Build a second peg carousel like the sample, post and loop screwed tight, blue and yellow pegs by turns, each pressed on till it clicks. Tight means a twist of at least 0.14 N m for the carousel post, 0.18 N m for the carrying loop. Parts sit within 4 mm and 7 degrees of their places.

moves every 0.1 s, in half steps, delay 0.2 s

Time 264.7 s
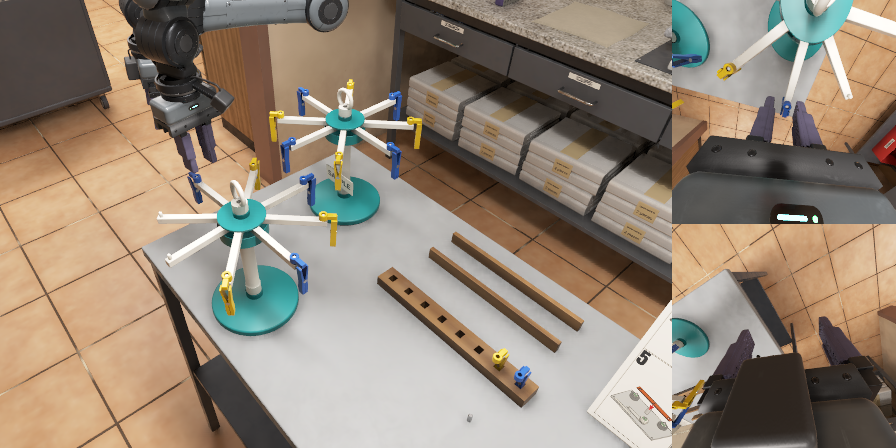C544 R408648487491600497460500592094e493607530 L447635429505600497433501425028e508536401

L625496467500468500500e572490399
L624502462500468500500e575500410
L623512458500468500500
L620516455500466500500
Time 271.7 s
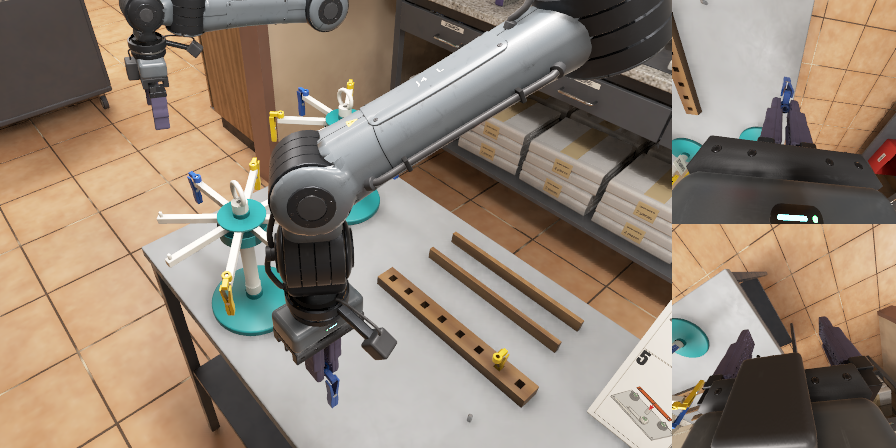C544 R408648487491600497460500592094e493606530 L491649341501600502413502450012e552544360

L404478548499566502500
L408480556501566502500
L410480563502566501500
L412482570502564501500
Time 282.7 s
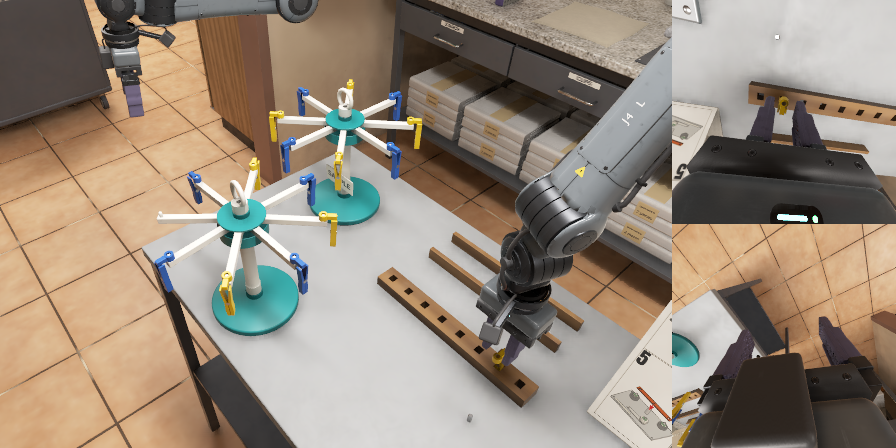C544 R392648499491600496461500592094e477606542 L564679364500600501436499577028e598543371

hold
L498508499498500499500
L498518499496498499500
L499524502
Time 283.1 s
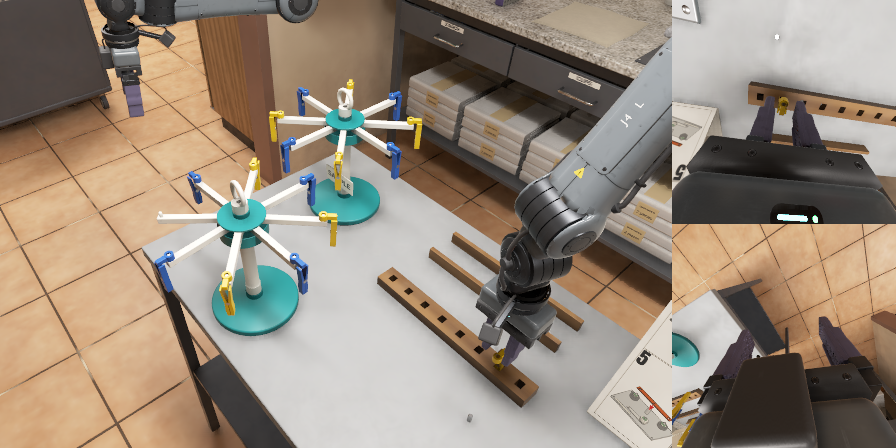C544 R392648499491600496461500592094e477606542 L564680364500600500436500577028e597543371

L502524501
L500520500
L500514500e494512500
hold
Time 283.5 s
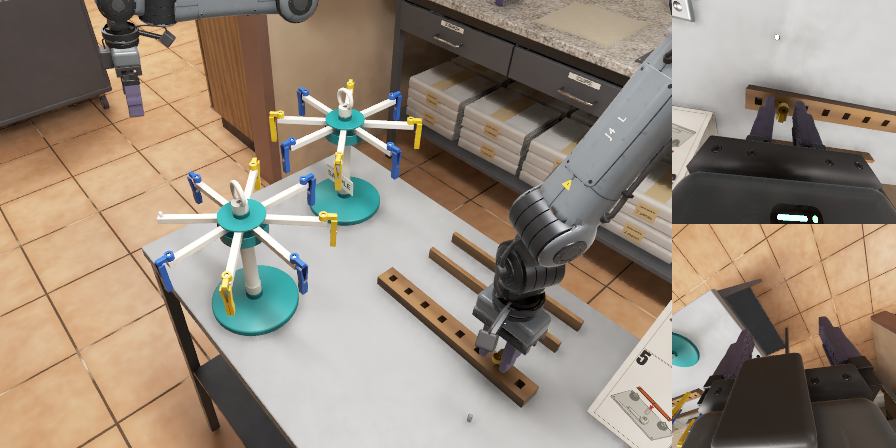C544 R392648499491600496461500592094e477606542 L564685364500600499436501577028e593546369

hold
hold
L498500499500500500472
hold
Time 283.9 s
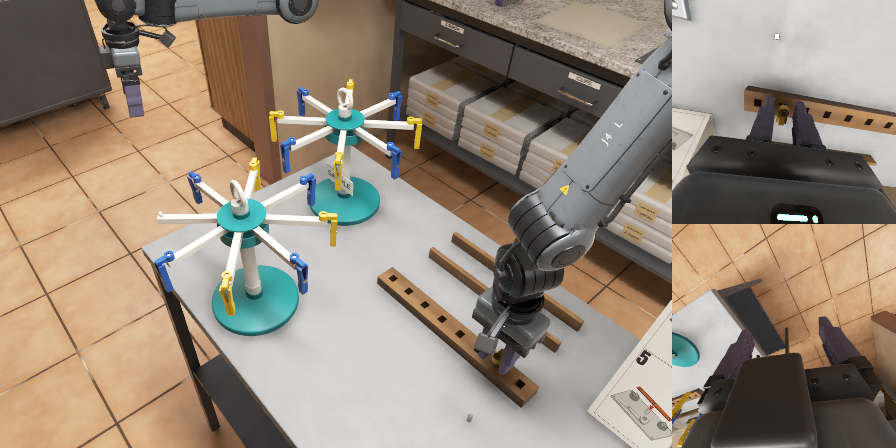C544 R392648499491600496461500592094e477607542 L564686364500600499436501577028e593547370

hold
hold
hold
hold
hold
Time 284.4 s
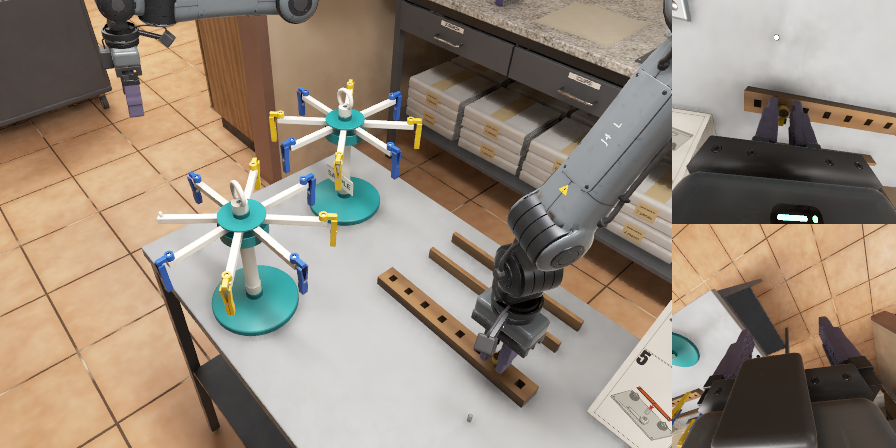C544 R392648499491600496461500592094e477607542 L564686364500600499436501577013e593547370

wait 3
L500492500
L500482500
L500460500
L498438501501496498500
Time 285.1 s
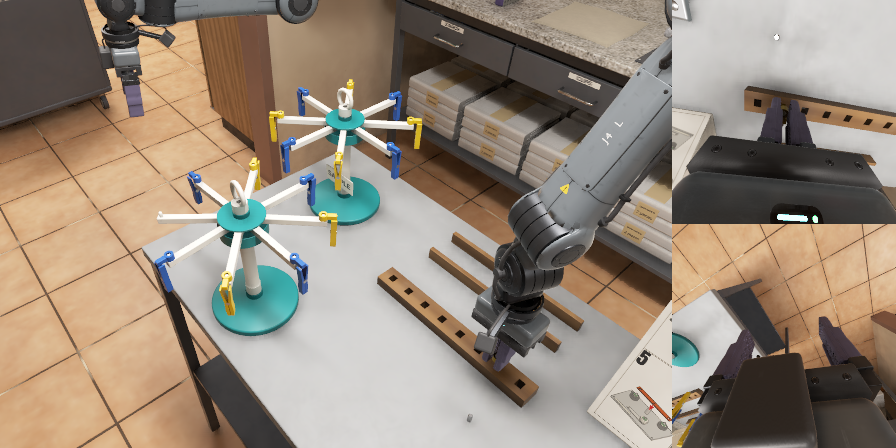C544 R392648499491600496461500592094e477607542 L564685364500600499436501577012e594546370

L491422516501484498500
L481410536501474498500
L467410555500466500500
L453416567500462500500
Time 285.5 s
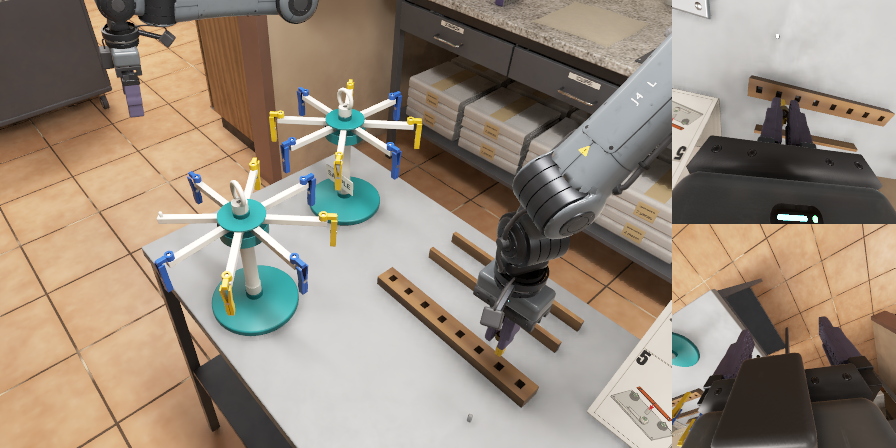C544 R392648499491600496461500592094e477607542 L562668368501600499428502569012e605538374

L442424574502460499500
L437430577502456499500
L430436579501454498500
L424442577499452498500
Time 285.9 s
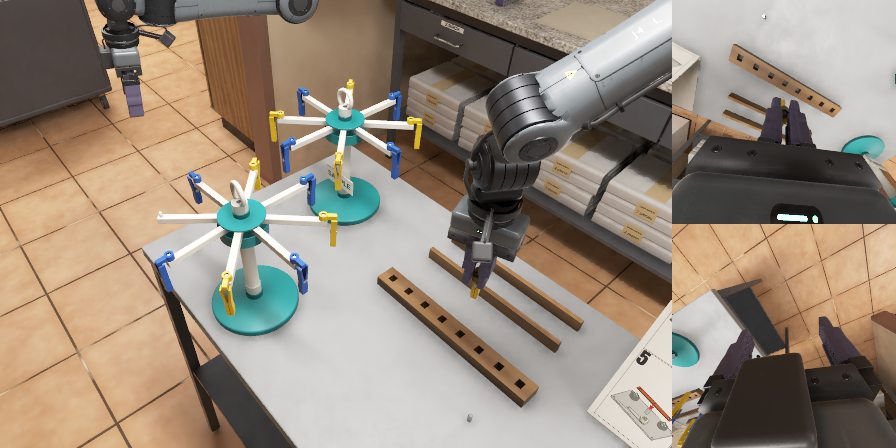C544 R392648499491600496461500592094e477607542 L550651383501600499410501544012e608536375

L417448575501452498500
L412452571501452498500
L408456568501450498500
L403458565500448500500e366516480
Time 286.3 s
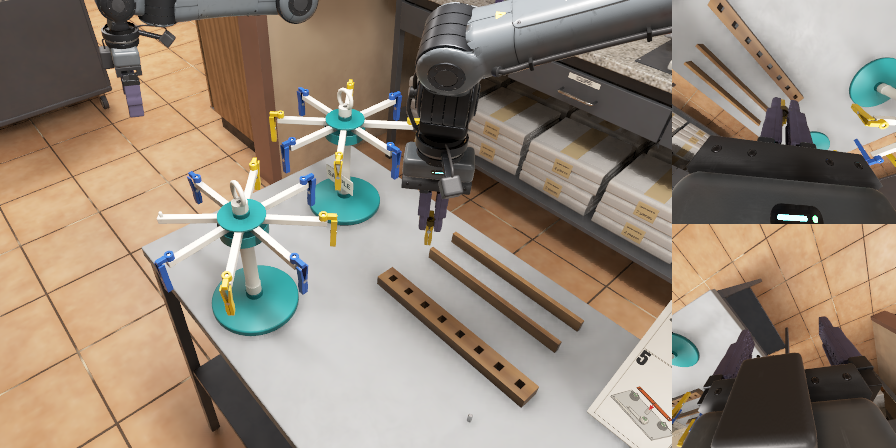C544 R392648499491600496461500592094e477607542 L532639399502600499400502509012e590541368

L400462560499448498500e353490487
L398466553499448498500e347466502
Re500502500 L392468547498448499500e356448515
L392472540500448500500e370434530
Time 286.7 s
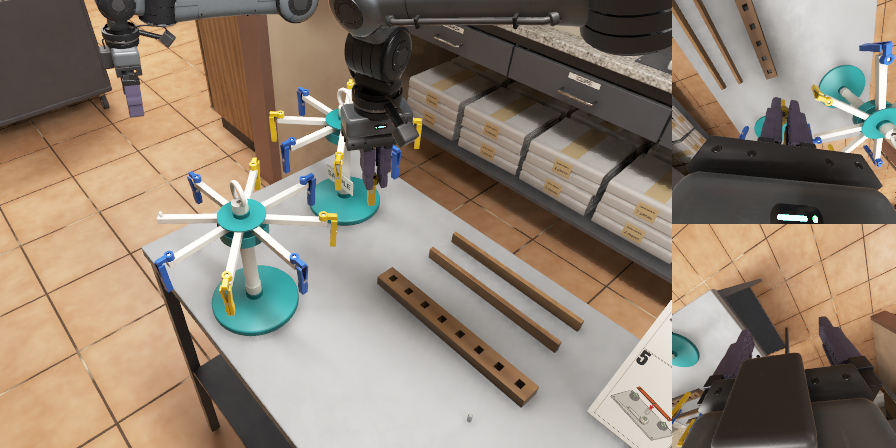C544 R392648499491600496461500592094e477607542 L510630412503600500404503471012e559540366

L388476533500448500500e378434543
L384480525498448499500e392454547
L381486520498450499500e403464552
L379492514500450500500e415480552
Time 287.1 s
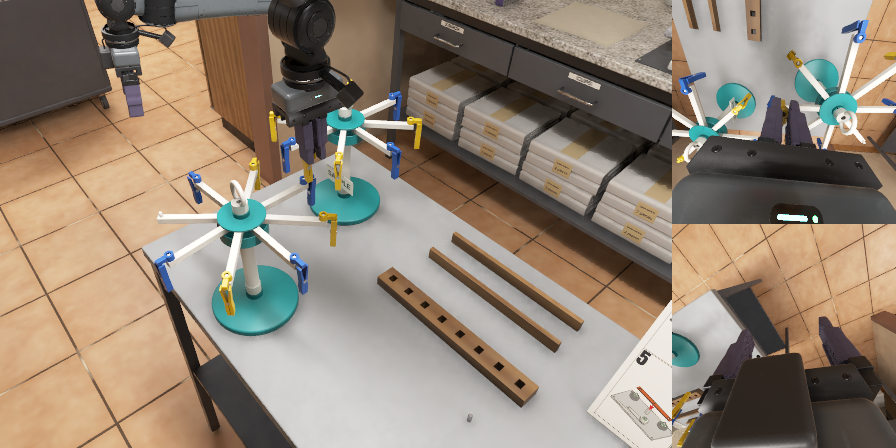C544 R392648499491600496461500592094e477606542 L485625420504600500423503436012e531527374

L380496503500452500500e424498552
L380500495498454499500e427506555
L379508486498454501500
L382516477498456501500
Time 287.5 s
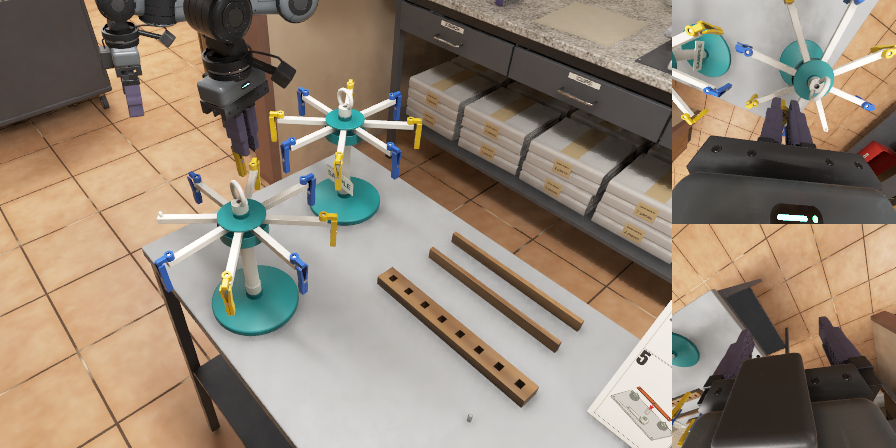C544 R392648499491600496461500592094e477606542 L459623420505600500451503413012e513525386

L387528466498458501500
L398542459498460501500e437538577
L430560454498466501500e450546568
Re500498500 L461568457498472501500e471554548
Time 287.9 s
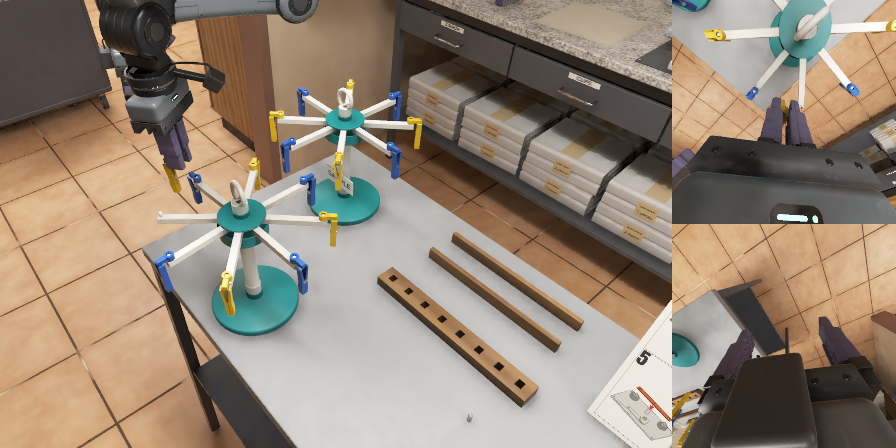C544 R392648499491600496461500592094e477607542 L434629414505600501482502402012e498532402

L490560470498482501500
L508542488498490499500
L506520494
L503514497
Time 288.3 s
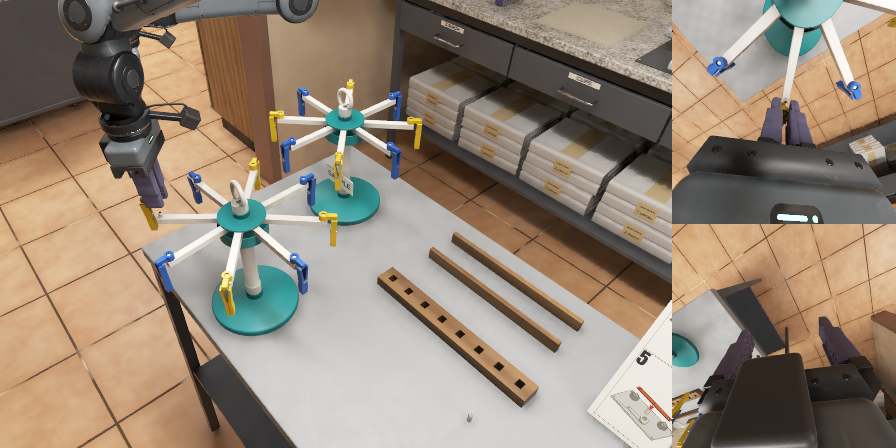C544 R392648499491600496461500592094e477606542 L430640408505600501497501400012e494541408

L504510499
hold
hold
L500500500
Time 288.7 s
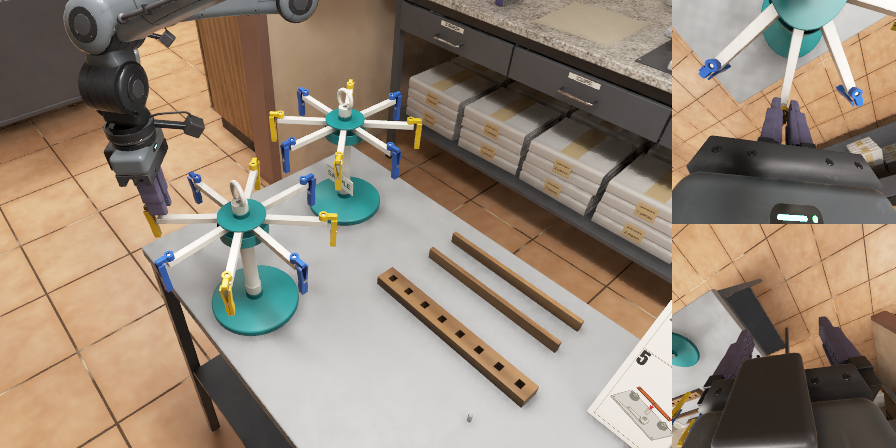C544 R392648499491600496461500592094e477606542 L430643407505600500498501400012e494543408

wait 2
L500502500
L500508500499500502500
L500510500
L500510500
L500510500
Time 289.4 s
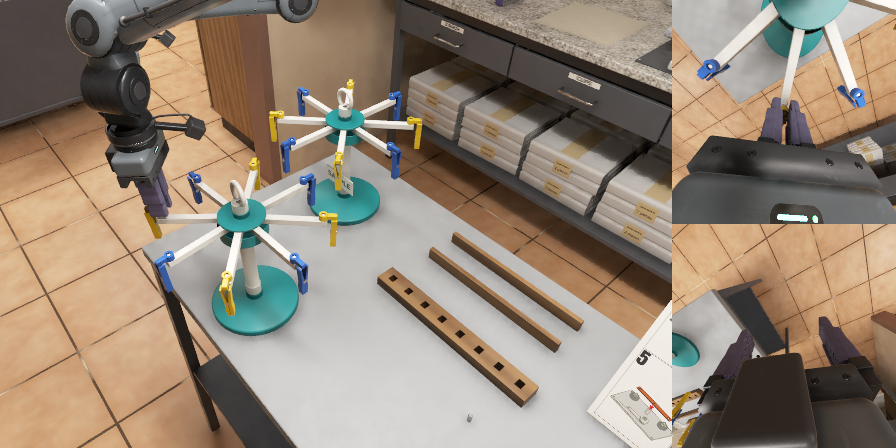C544 R392648499491600496461500592094e477606542 L430644408504600500498500400012e495543407

L500512500
L500512500
L502514501
L502516501
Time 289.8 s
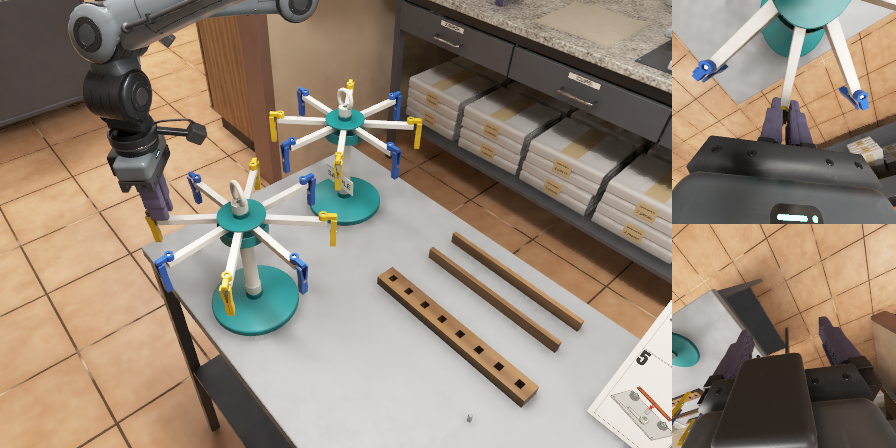C544 R392648499491600496461500592094e477606542 L430646407504600500498500400012e494545408

L502518501
L502516501
hold
hold
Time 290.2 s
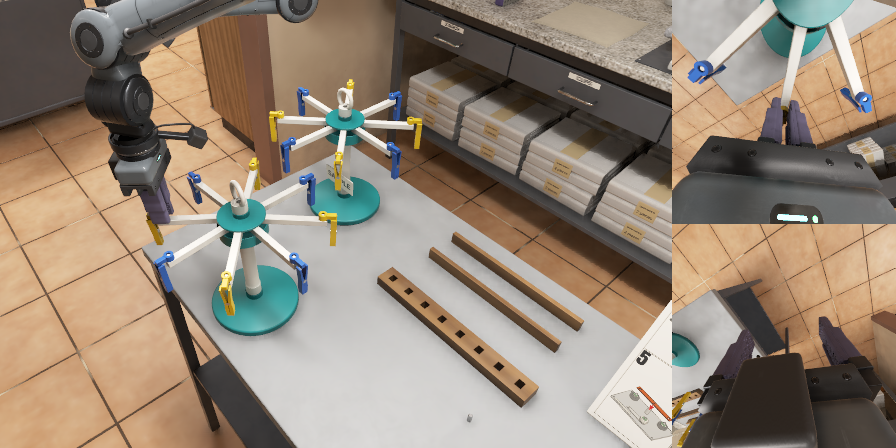C544 R392648499491600496461500592094e477606542 L430648407504600500498500400012e494546408

L502508501
L502502501
L502500501
L500498500500500500516
L499498502
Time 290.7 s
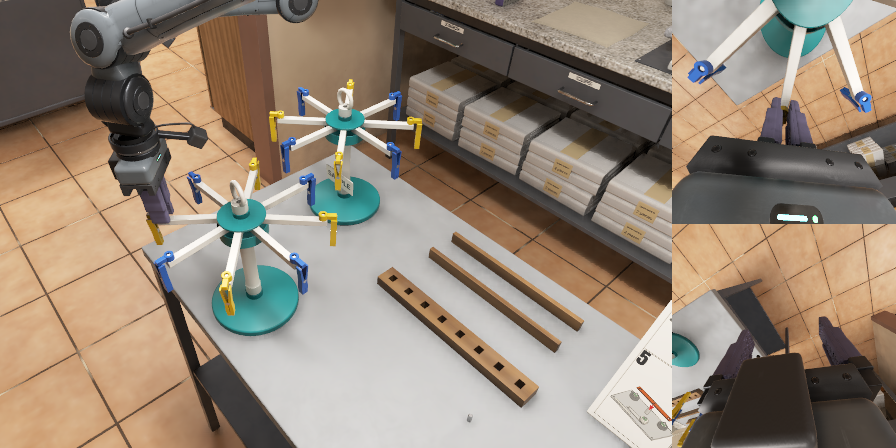C544 R392648499491600496461500592094e477606542 L430647407504600500498500400012e494545408

L499498502
hold
hold
hold
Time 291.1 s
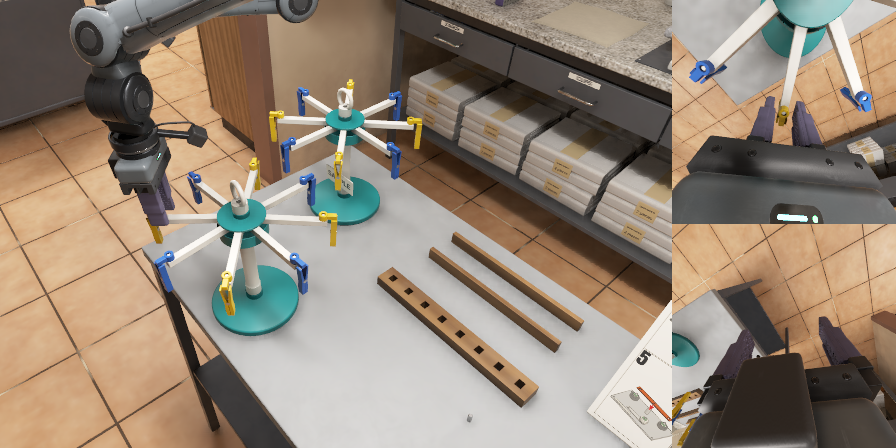C544 R392648499491600496461500592094e477606542 L430647408504600500498500400028e494545408

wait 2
L500492500
L500480500
L500462500500508500500
L502444501500522500500
L508424502501542502500
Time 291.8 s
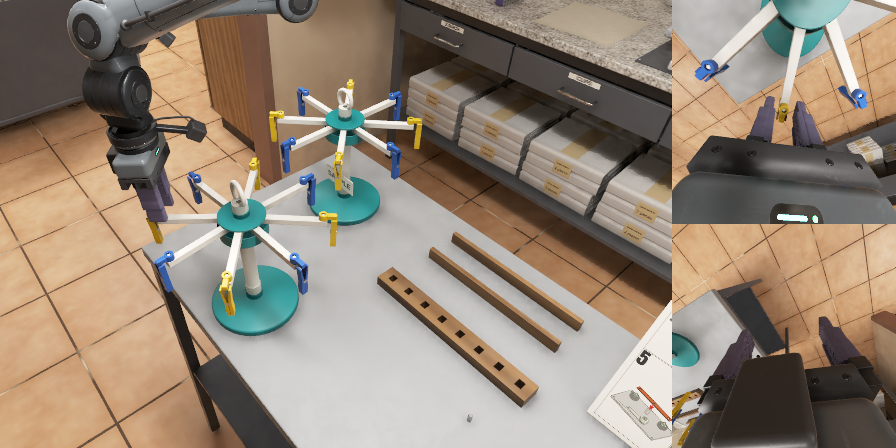C544 R392648499491600496461500592094e477606542 L430644408504600500497500400028e495544407

L519410508503560503500e530418457
L529410509503566503500
L533418510501564502500
L526440510501546502500
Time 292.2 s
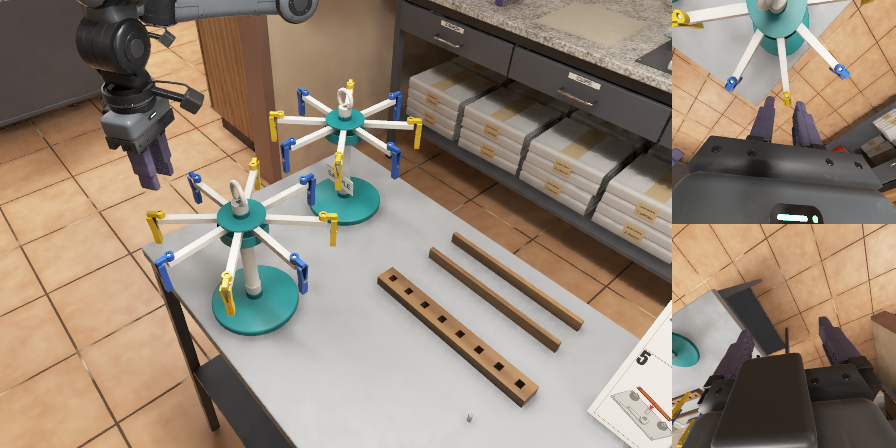C544 R392648499491600496461500592094e477607542 L433626409502600500462501407028e499531401

L519462508500528500500
L511480503500514500500
L506488502500506500500
L504494501
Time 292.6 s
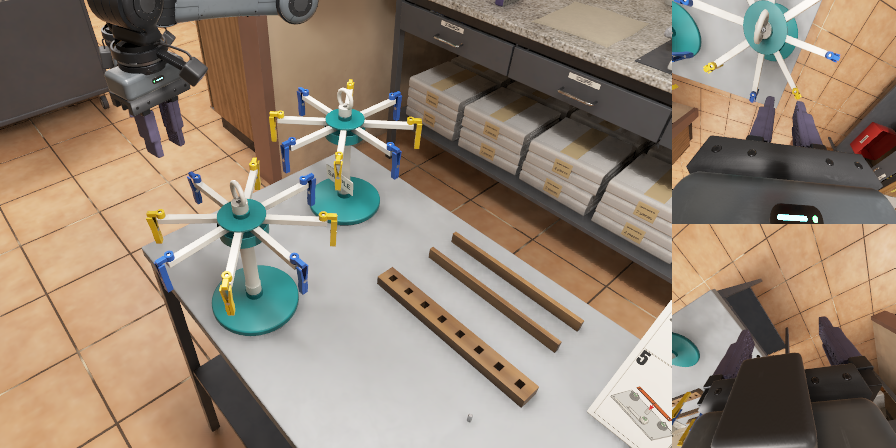C544 R392648499491600496461500592094e477607542 L438614411500600500435500424028e506519395

L501498502500502500500
L500500500
hold
L500500500
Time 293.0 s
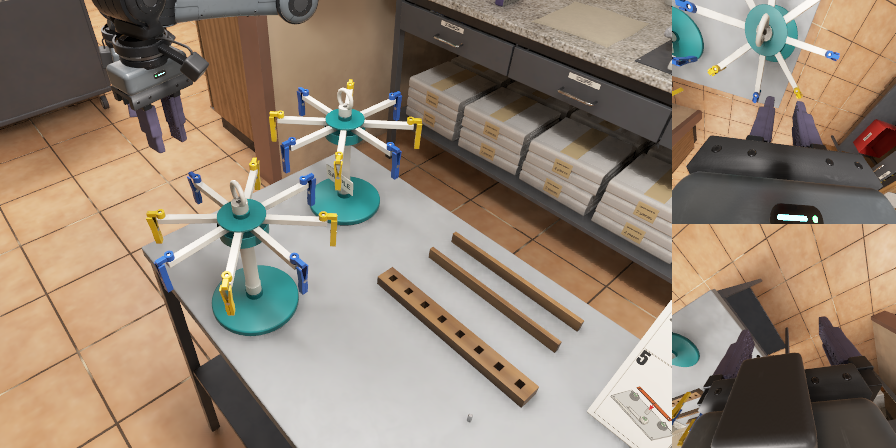C544 R392648499491600496461500592094e476607542 L439614411500600500434500425028e506518394

hold
hold
hold
hold
